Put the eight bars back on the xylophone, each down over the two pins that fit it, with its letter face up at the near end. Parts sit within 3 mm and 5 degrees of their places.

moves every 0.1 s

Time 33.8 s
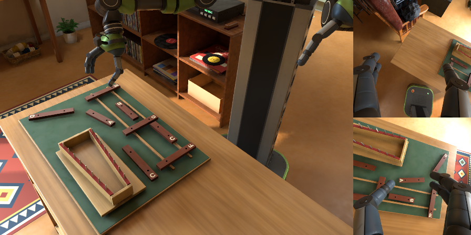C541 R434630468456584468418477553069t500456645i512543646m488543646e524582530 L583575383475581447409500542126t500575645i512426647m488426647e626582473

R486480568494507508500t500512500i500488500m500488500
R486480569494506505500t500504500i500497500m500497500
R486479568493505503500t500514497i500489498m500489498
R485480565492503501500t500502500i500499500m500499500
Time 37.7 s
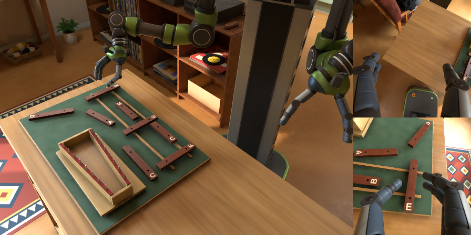C541 R425664508449574456423484562043t500470645i512530647m488530647e525623534 L583619383475581447409500542126t500575645i512426647m488426647e626623475

R501521500e499527500 L501521500e499527496
R501516500e499523500 L501516501e499523495
L501509501
R500503501
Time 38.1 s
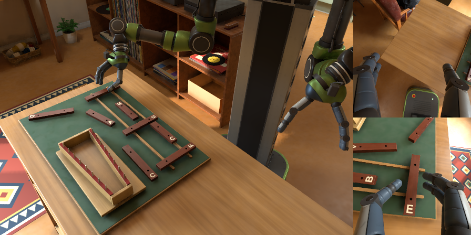C541 R425669508449574456423484562043t500470645i512530647m488530647e525631534 L583624383475581447409500542126t500575645i512426647m488426647e626631473

hold
hold
hold
R499495501506496505500t500502500i500497500m500497500
R497491501514492510500t500504500i500495500m500495500
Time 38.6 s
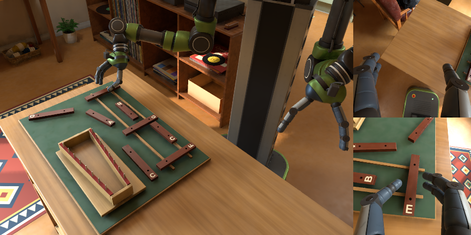C541 R425669508449574457423482561043t500470645i512529647m488529647e525631534 L583624384475581447409500542126t500575645i512426647m488426647e626631473

R496487501523485516500t500504500i500495500m500495500
R495486502530480519500t500501500i500499500m500499500
R494487504533475521500t500508498i500494498m500494498
R493489505535472520500t500502500i500499500m500499500
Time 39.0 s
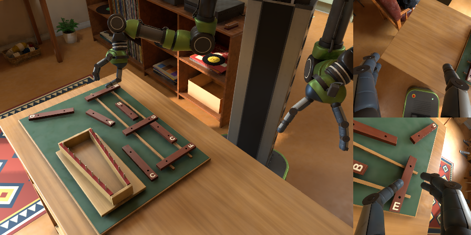C541 R423665509442575468419452534034t500474645i512525646m488525646e526631533 L583624383475581447409500542126t500575645i512426647m488426647e626631473

R493491505536470518500t500507499i500494499m500494499
R493493505536469516500t500498501i500501501m500501501
R493495506536468513500
R493496507536467511500
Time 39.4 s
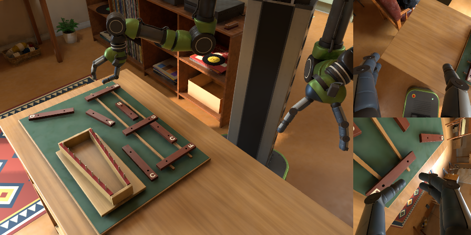C541 R420662511437575478428434481029t500477645i512523646m488523646e525631532 L583624383475581447409500542126t500575645i512426647m488426647e626631473

R493497507536466509500
R493499507535465507500
R493500508534463505500
R493501508534462503500
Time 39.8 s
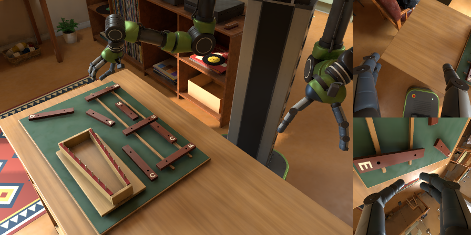C541 R418662513439577483452447431031t500475645i512523647m488523647e524631531 L583624383475581447409500542126t500575645i512426647m488426647e626631473

R493501508533462500500
R492502508532461498500
R492502509530460495500
R491503510528460491500
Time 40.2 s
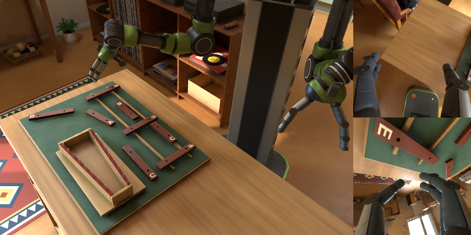C541 R415663516448584487491479403031t500475645i512523647m488523647e523631531 L583624383475581447409500542126t500575645i512426647m488426647e626631473

R491503510526459488500
R490504510524460484500
R489503509521460480500
R489503509519463477500
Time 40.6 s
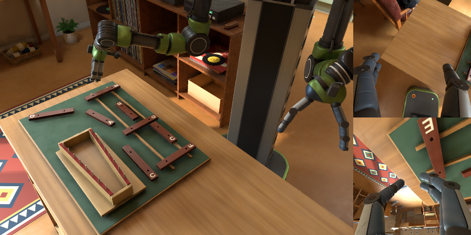C541 R412664519470595492535503407031t500475645i512523647m488523647e516630529 L583624383475581447409500542126t500575645i512426647m488426647e626631473

R490501508515469476500
R492501506512477478500
R495500504507486484500
hold
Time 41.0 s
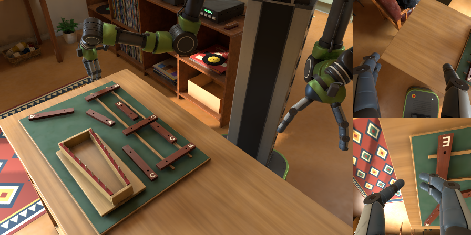C541 R409665521496600501563503422031t500475645i512523647m488523647e505627527 L582624383475581447409500542126t500575645i512426647m488426647e626631473

hold
hold
hold
hold
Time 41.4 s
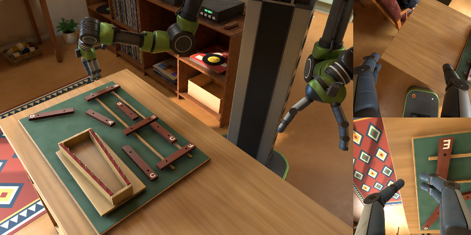C541 R409665521499600501564502423031t500475645i512523647m488523647e503627527 L583624384475581447409500542126t500575645i512426647m488426647e626631473

B503504500
B510514500
B518526499
R503497496 B524534499
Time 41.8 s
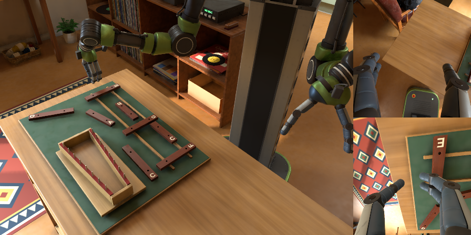C541 R412666516499600501564501423031t500475645i512523647m488523647e506627520 L585624379475581446409500542126t500575645i512426647m488426647e629631467

B525535499
B521529500
B512517500
hold
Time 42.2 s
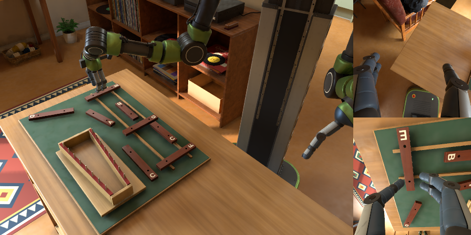C541 R419665500499600502564503423031t500475645i512523647m488523647e512627506 L592626361475581448409499542126t500575645i512426647m488426647e635631453

hold
hold
hold
hold
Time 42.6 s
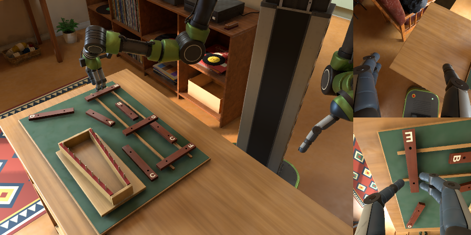C541 R418666503499600501564501423031t500475645i512523647m488523647e512627507 L591624365475581446409500542126t500575645i512426647m488426647e634631454

hold
hold
hold
hold
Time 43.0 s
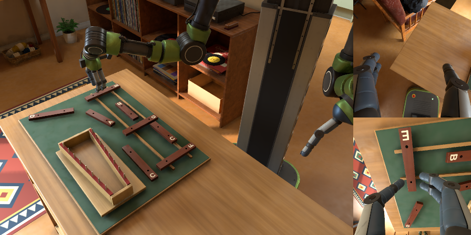C541 R418665502499600502564502423031t500475645i512523647m488523647e512627507 L591625363475581447409500542126t500575645i512426647m488426647e635631453

hold
hold
hold
hold
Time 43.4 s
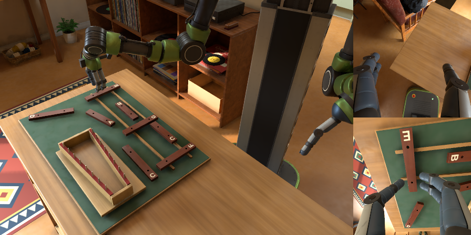C541 R418665502499600501564502423031t500475645i512523647m488523647e512627507 L591625364475581447409500542126t500575645i512426647m488426647e635631453

R502500501
R502502503
R503504504
R503505504500499500500
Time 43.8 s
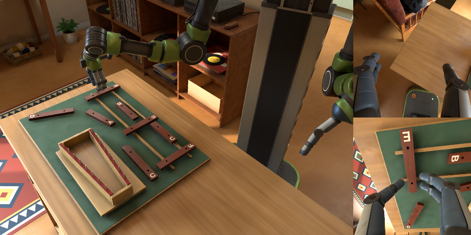C541 R419666502499600501564502423031t500475645i512523647m488523647e513627507 L591624364475581447409500542126t500575645i512426647m488426647e635631453

R503506503
R503506503
R502506502
R502506501
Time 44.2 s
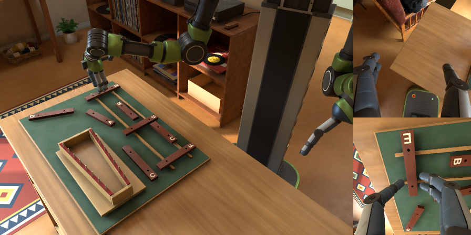C541 R419668503499600501564502424031t500475645i512523647m488523647e514628507 L591625364475581447409500542126t500575645i512426647m488426647e635631453

R501507501
R501507500
R501507500
R501506500
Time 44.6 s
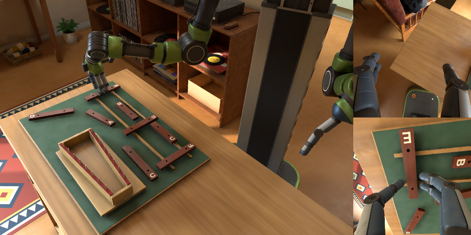C541 R419671503499600501564502424031t500475645i512523647m488523647e514628508 L591624364475581447409500542126t500575645i512426647m488426647e635631453

R501505501
R501504501
hold
hold
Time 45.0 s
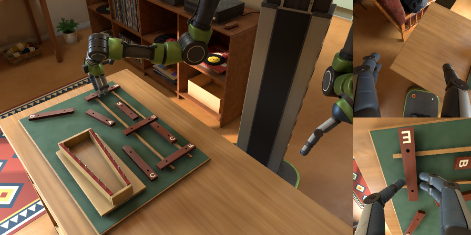C541 R419673503499600502564502424031t500475645i512523647m488523647e515628508 L591624364475581447409500542126t500575645i512426647m488426647e635631453

hold
Ri500499500m500499500
Rt500504500i500495500m500495500
hold
Rt500504500i500495500m500495500
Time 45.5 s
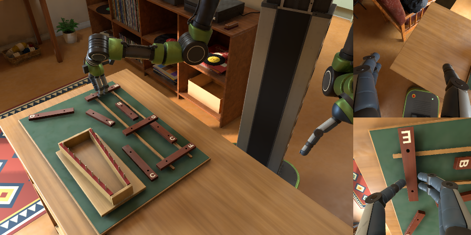C541 R419673503499600502564502424024t500478645i512520647m488520647e515628508 L591624364475581447409500542126t500575645i512426647m488426647e635631453

Rt500504500i500495500m500495500
Rt500504500i500495500m500495500
Rt500504500i500495500m500495500
Rt500504500i500495500m500495500
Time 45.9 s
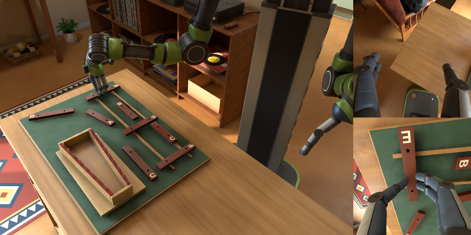C541 R419673503499600501564502424015t500483645i512515647m488515647e515628508 L591624364475581447409500542126t500575645i512426647m488426647e635631453

Rt500504500i500500499m500500499
Rt500504501i500501500m500501500
Rt500504500
Rt500505500
R501500500t500506500
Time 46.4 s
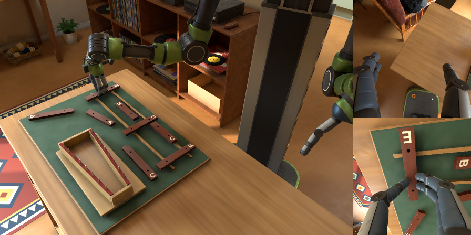C541 R419672503499600502564502424011t500487646i512515647m488515647e515628508 L591624364475581447409500542126t500575645i512426647m488426647e635631453

hold
R501499500t500507497i500494498m500494498
Rt500518490i500485494m500485494
Rt500527482i500477489m500477489
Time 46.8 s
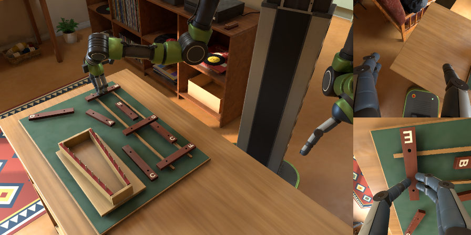C541 R419672503499600502564502424009t500489646i512515647m488515647e514628508 L591625364475581447409500542126t500575645i512426647m488426647e635631453

Rt500529481i500475488m500475488
Rt500529481
hold
hold
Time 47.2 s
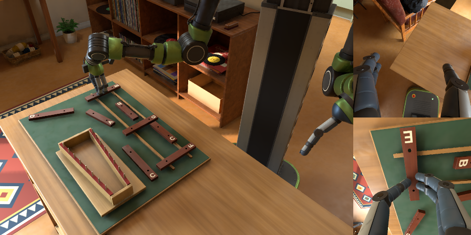C541 R419672503499600502565502424009t500490645i512515647m488515647e514628508 L591624364475581447409500542126t500575645i512426647m488426647e635631453

R501498500
R501496500
R501494500
R501491500
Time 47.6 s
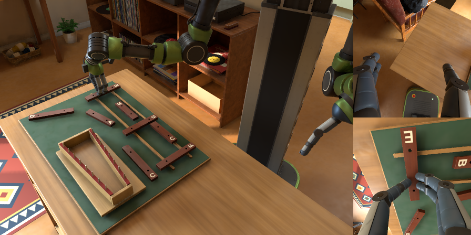C541 R419671503499600501565502424009t500490645i512515647m488516647e514628508 L591624364475581447409500542126t500575645i512426647m488426647e635631453

R501488501
R501484499499501502500
R502477493496508507500
R502471484492517514500
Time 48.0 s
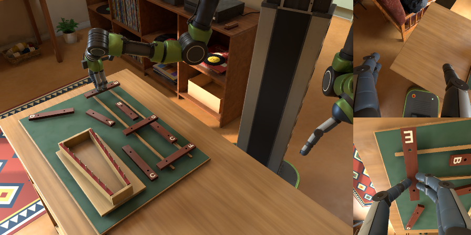C541 R419667502496600500563502422009t500490645i512516647m488516647e515628507 L591624364475581447409500542126t500575645i512426647m488426647e635631453

R504470475486527519500
R504473468481534522500
R504477464476538522500
R504479461473540520500
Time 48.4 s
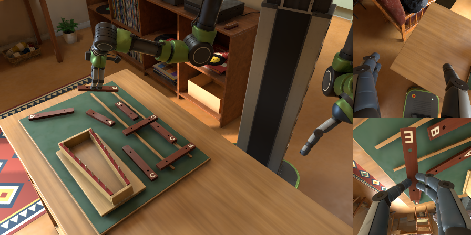C541 R419658492471595488532497405008t500490645i512516647m488516647e520629507 L591624364475581447409500542126t500575645i512426647m488426647e635631453

R504481460470540516500
R505482459467539512500
R505483458465538508500
R506484457463538505500
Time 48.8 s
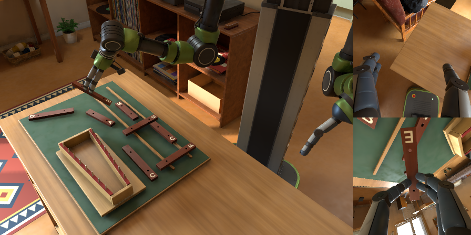C541 R420651478446581475490465407008t500490645i512516647m488516647e523630506 L591625364475581447409500542126t500575645i512426647m488426647e635631453

R506485455462537500500
R506486454461536497500
R506487453461535492500
R507488453462534488500
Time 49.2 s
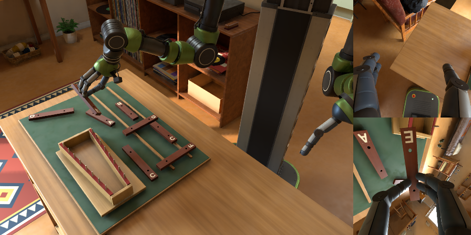C541 R421647462434568468457431442008t500490645i512516647m488516647e522629504 L591624364475581447409500542126t500575645i512426647m488426647e635631453

R508489452463534484500
R509491452465534480500
R510493451468534476500
R510495452472535472500
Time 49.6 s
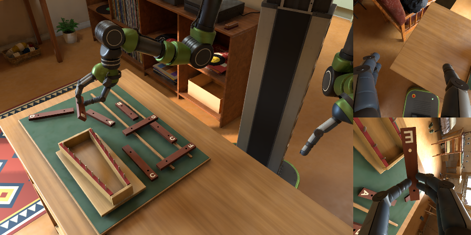C541 R423644446434568468430429495008t500490645i512516647m488516647e517628501 L591624364475581447409500542126t500575645i512426647m488426647e635631453

R510497452477536468500
R511499453482536466500
R511503455489536464500
R511507458495536462500
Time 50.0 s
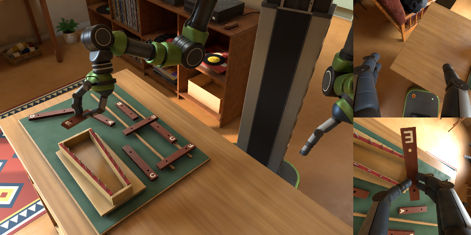C541 R426644430450583476417462542008t500490645i512516647m488516647e508623493 L591625364475581447409500542126t500575645i512426647m488426647e635631453

R511511461503535462500
R511516465508532463500
R510520472512526467500
R508522479512520474500
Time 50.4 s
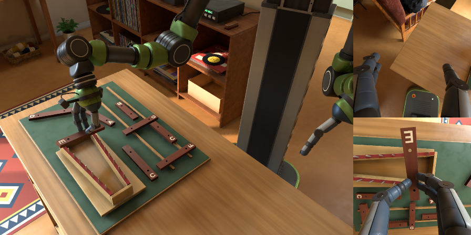C541 R430650418484598495429492570008t500490645i512516647m488516647e495614482 L591625363475581447409500542126t500575645i512426647m488426647e635631453

R506517488508512484500
R503510495504506492500
R502504499
hold
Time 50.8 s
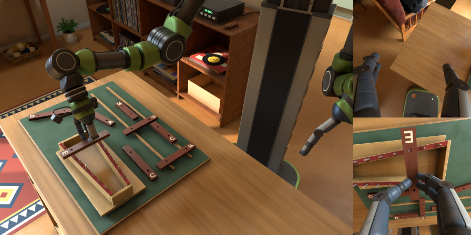C541 R431655415498600503437497577008t500490645i512516647m488516647e491609477 L591624364475581447409500542126t500575645i512426647m488426647e635631454

hold
hold
hold
R502499500499500501500
R504499500499500502500
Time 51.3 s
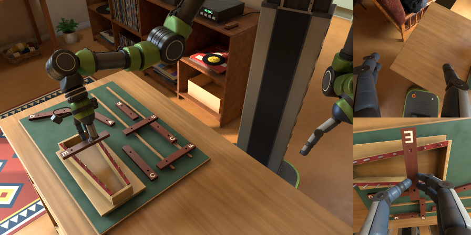C541 R431655415498600503437497577008t500490645i512516647m488516647e491609477 L591625363475581447409500542126t500575645i512426647m488426647e635631453

hold
R503501501
R501503501
R501505501
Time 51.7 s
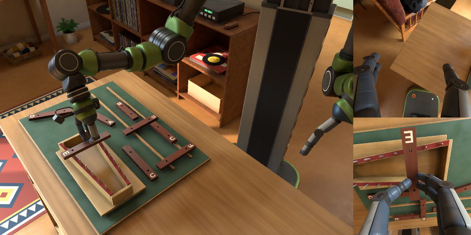C541 R432656415497600502437496577008t500490645i512516647m488516647e492610478 L591624364475581447409500542126t500575645i512426647m488426647e635631453

R501505501
R501506501
R501506501
R501506501
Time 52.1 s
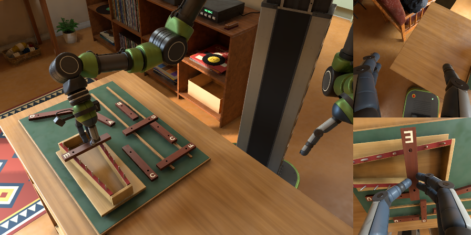C541 R432658415497600502437496577008t500490645i512516647m488516647e492610478 L591625364475581447409500542126t500575645i512426647m488426647e635631453

R501506500
R500505500
R501505500
R501505501
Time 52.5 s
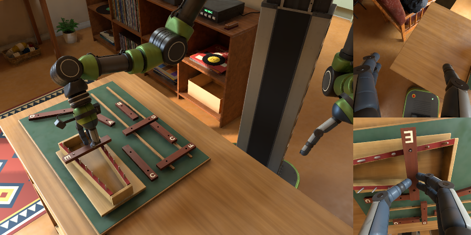C541 R432660415497600502437496577008t500490645i512516647m488516647e492610478 L591624364475581447409500542126t500575645i512426647m488426647e635631453

R501504501
hold
hold
hold
R501499501t500525484i500476488m500476488
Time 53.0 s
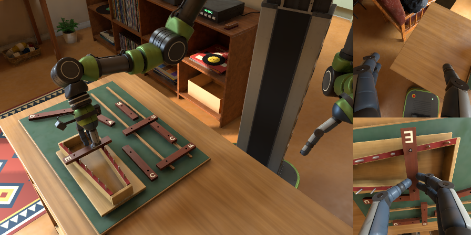C541 R432661415497600502437496577008t500490645i512516647m488516647e492610478 L591624364475581447409500542126t500575645i512426647m488426647e635631453

R501496501t500512493i500486494m500486494
R501490501t500496499i500498498m500498498
R501482502498501501500t500490501i500503499m500503499
R503477509492507505500t500490502i500504500m500504500
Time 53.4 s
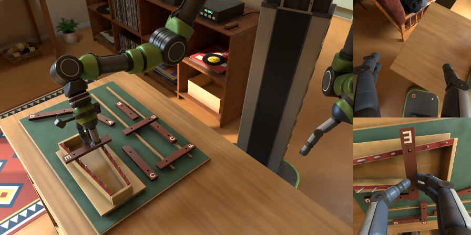C541 R432659415497600502437497577011t500487644i512514646m488514646e492611478 L591625363475581447409500542126t500575645i512426647m488426647e635631453

R507477520484514511500
R512483533477524515500t500497501
R517490544473532516500
R522497553472539513500t500501500
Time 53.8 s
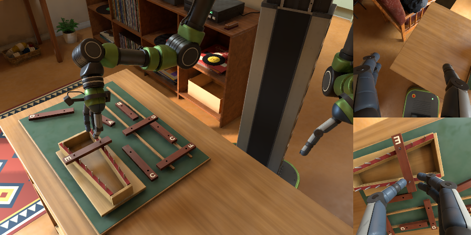C541 R435653423480597483456507590022t500480646i512518647m488518647e508623493 L591624364475581447409500542126t500575645i512426647m488426647e635631453

R525503559474543509500
R527509564478546502500
R528514567483548496500
R528518567489549488500
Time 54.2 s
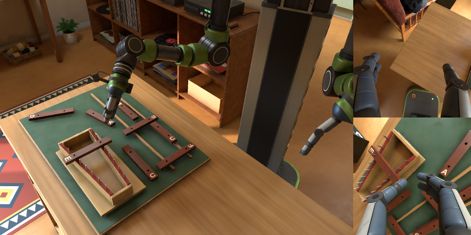C541 R443655443463589474504530595021t500480646i512518647m488519647e538631512 L591624364475581447409500542126t500575645i512426647m488426647e635631453

R526520565495548482500
R524522560501544476500
R520523555506540472500
R515524544509533472500
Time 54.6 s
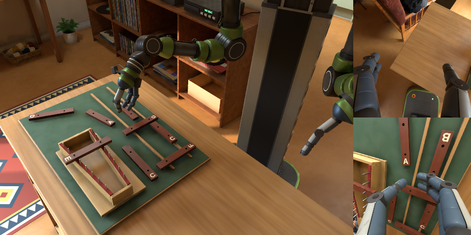C541 R452663463477596488557524579021t500481646i512519647m488519647e552631518 L591625363475581447409500542126t500575645i512426647m488426647e635631453

R510522534510525475500
R506517521507515483500
R503510511
hold
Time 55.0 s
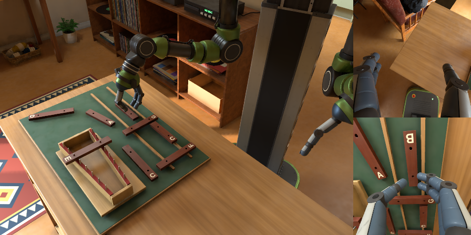C541 R455669472497600498576503565021t500481646i512519647m488519647e548631516 L591625363475581447409500542126t500575645i512426647m488426647e635631453

R501501502501501499500
hold
hold
hold
R500501500t500503499i500498500m500498500
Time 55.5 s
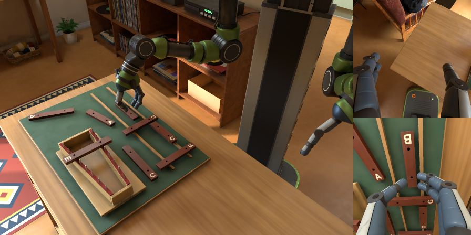C541 R455669472498600499576502565021t500481646i512519647m488519647e548631516 L591625363475581447409500542126t500575645i512426647m488426647e635631453

R500503500t500508497i500494498m500494498
R500505500t500504499i500498499m500498499
R501506501t500499500i500500501m500500501
R501507501i500501501m500501501
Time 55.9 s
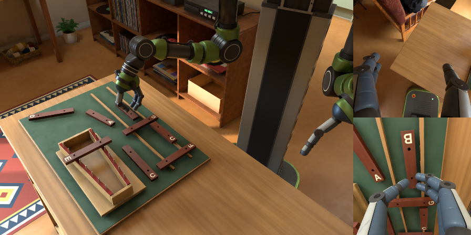C541 R455671472498600499576502565014t500485644i512516646m488516646e548631516 L591625363475581447409500542126t500575645i512426647m488426647e635631453

R501507501t500497501
R500507501t500499501
R500507501
R501506501
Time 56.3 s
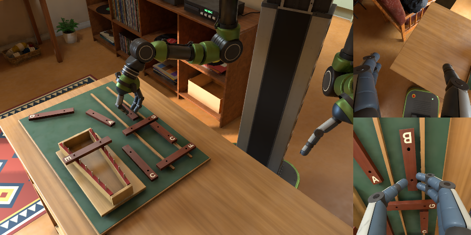C541 R455673472498600499576502565017t500482645i512516647m488516647e548631516 L591625363475581447409500542126t500575645i512426647m488426647e635631453

R501505500
R501503500
hold
R500501501
hold
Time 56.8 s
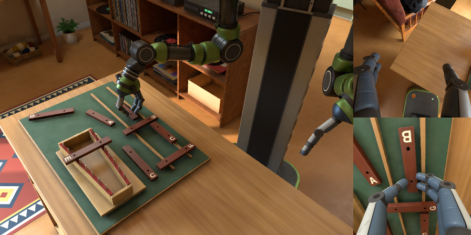C541 R455675472498600499576502565017t500483646i512516647m488516647e548631517 L591625363475581447409500542126t500575645i512426647m488426647e635631453

hold
Rt500502500
Rt500505500
hold
Rt500506500
R501500501t500506499
R501500501t500506499
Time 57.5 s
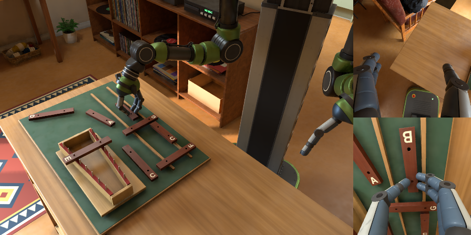C541 R455674472498600499576502565011t500488646i512516647m488517647e548631516 L591625363475581447409500542126t500575645i512426647m488426647e635631453

Rt500506500
R501500501t500503499i500498500m500498500
Rt500514493i500489496m500489496
Rt500524484i500480491m500480491
Rt500530480i500476489m500476489
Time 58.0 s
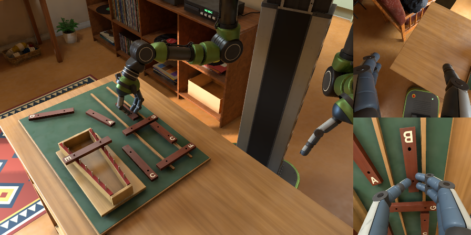C541 R455674472498600499576502565009t500489645i512515646m488515646e548631516 L591625363475581447409500542126t500575645i512426647m488426647e635631453

hold
hold
R501499501t500529481
R501498501
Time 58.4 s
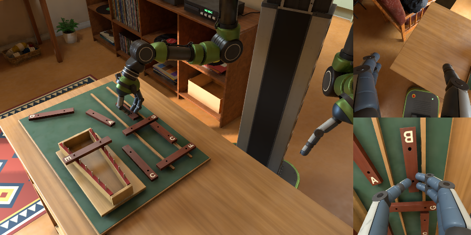C541 R455674472498600499576502565009t500490645i512516647m488516647e548631516 L591625363475581447409500542126t500575645i512426647m488426647e635631453

R501495501
R501492501
R501488501
R501484499499499501500
